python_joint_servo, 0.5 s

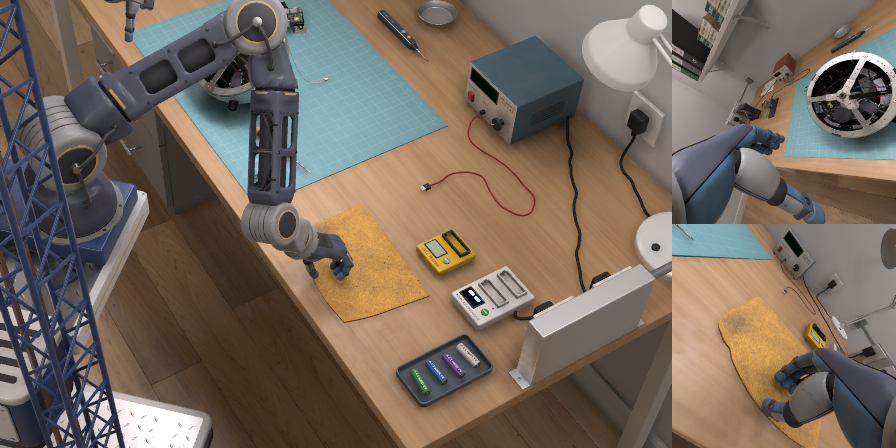R joints 44 67 -46 130 136 65 -138, 306 -545 771, 0 0 -100, 60 -80 0, 25, tips 13 21 104, 18 58 105, 3 59 105, -11 59 102. L joints -26 21 9 121 -76 23 101, 632 -94 993, 0 0 -100, -100 0 0, 81, tips 13 10 103, 18 -89 104, 3 -89 105, -11 -90 102. Torso joints 545. Camera -909 -828 2313, 65 14 -75, 24 -97 2
right.servo_j([0.767, 1.165, -0.796, 2.267, 2.376, 1.133, -2.413])
right.gripper.move(0.025)
right.move_thumb(0.013, 0.021, 0.104)
right.move_index(0.018, 0.058, 0.105)
right.move_middle(0.003, 0.059, 0.105)
right.move_ring(-0.011, 0.059, 0.102)
left.servo_j([-0.457, 0.364, 0.154, 2.109, -1.322, 0.407, 1.771])
left.gripper.move(0.081)
left.move_thumb(0.013, 0.010, 0.103)
left.move_index(0.018, -0.089, 0.104)
left.move_middle(0.003, -0.089, 0.105)
left.move_ring(-0.011, -0.090, 0.102)
torso.move(0.545)

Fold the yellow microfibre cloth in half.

right.servo_j([0.772, 1.193, -0.782, 2.255, 2.400, 1.143, -2.421])
right.gripper.move(0.018)
right.move_thumb(0.013, 0.024, 0.104)
right.move_index(0.018, 0.054, 0.105)
right.move_middle(0.003, 0.054, 0.105)
right.move_ring(-0.011, 0.053, 0.102)
